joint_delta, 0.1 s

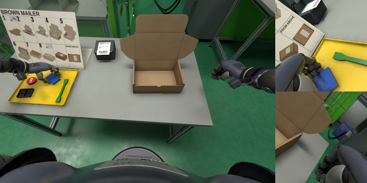R joints 36 86 -51 124 44 -36 45, 496 -332 936, 24 5 -97, 94 23 25, 0, tips 14 45 123, 20 52 125, 4 50 125, -13 51 121, -28 53 109. L joints 86 73 -119 68 -37 38 110, 521 522 819, -1 0 -100, -83 56 1, 45, tips 16 -19 124, 21 -79 125, 4 -79 125, -12 -79 121, -27 -75 109. Torso joints 687. Camera 118 4 1383, 52 3 -85, 6 -100 0

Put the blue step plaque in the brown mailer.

R500501500500500500501500t503514494i499491496m500497499r500500500l500500500 L512507497509487504512485t501482496i500513498m500505499r500501500l500500500
